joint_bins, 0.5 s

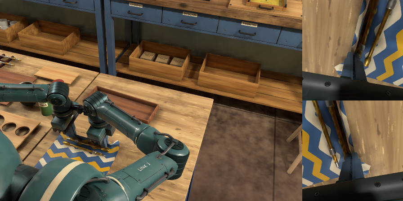R joints 66 21 -82 89 60 -86 -23, 486 -51 27, 14 0 -99, 99 0 14, 2. L joints 68 26 -85 92 63 -83 -23, 486 79 27, 14 0 -99, -99 -1 -14, 2. Torso joints 385. Base. Camera -148 -415 816, 74 23 -63, 33 -94 4

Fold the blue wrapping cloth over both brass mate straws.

127 134 124 147 110 130 143 7 127 135 125 148 110 131 143 0 128 128 128 128
